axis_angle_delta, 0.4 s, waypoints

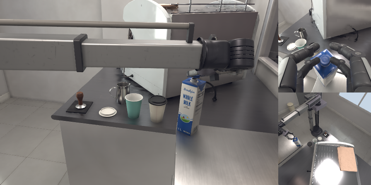R 441 -876 272, 84 31 -45, 35 -94 0, 20, tips 18 -18 146, 18 18 147, -18 19 147, -18 -19 146. Camera -329 -797 519, 89 15 -42, 18 -98 2

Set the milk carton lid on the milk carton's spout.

position: 1.1 0.4 -0.2; rotation: -0.03 0.10 0.99 7.2; gripper: 2.0; thumb: 0.0 0.0 0.0; index: 0.0 0.1 0.0; middle: 0.0 -1.6 -0.6; ring: 0.0 1.4 -0.5
